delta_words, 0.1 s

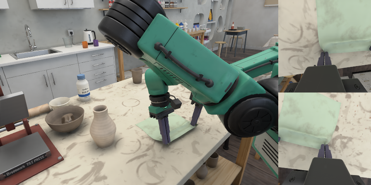R 211 419 617, -13 98 12, 70 0 71, 2. L 82 418 510, 14 97 -18, 80 0 60, 2. Camera 444, -2 41 91, 100 4 0

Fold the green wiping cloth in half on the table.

R right 1 up 13 away 1 tipaway 0 close 2 L left 1 up 12 tipaway 0 close 2
